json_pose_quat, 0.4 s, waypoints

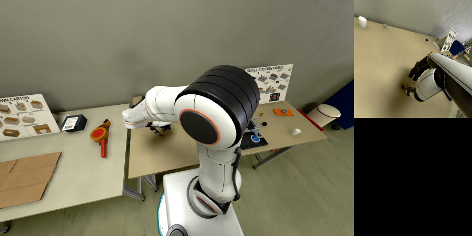R 466 169 72, 0 -1 -100, 59 -81 1, 33, tips 21 40 177, 33 94 178, 9 93 178, -14 57 93, -30 56 85. Base. Camera 16 144 725, 62 -12 -78, -19 -98 0
{"arm": {"position": [0.466, 0.169, 0.072], "rotation": [0.007, 0.951, 0.310, -0.001], "gripper": 0.033, "thumb": [0.021, 0.040, 0.177], "index": [0.033, 0.094, 0.178], "middle": [0.009, 0.093, 0.178], "ring": [-0.014, 0.057, 0.093], "little": [-0.030, 0.056, 0.085]}, "base": [0.000, 0.000, 0.000]}

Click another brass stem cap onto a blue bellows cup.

{"arm": {"position": [0.464, 0.172, 0.044], "rotation": [0.000, 0.950, 0.311, 0.000], "index": [0.034, 0.093, 0.179]}}
